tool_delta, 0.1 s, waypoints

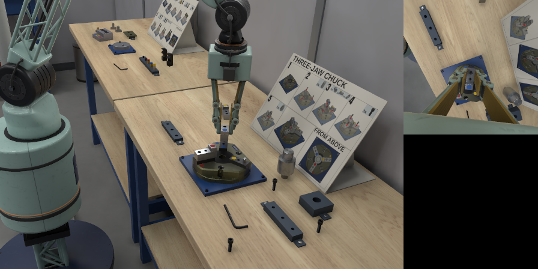R 89 597 1103, 0 100 1, 100 1 -7, 24. Base. Camera 717, 1 50 87, 100 -3 0

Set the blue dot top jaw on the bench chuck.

R499500506500499504476 B500500500
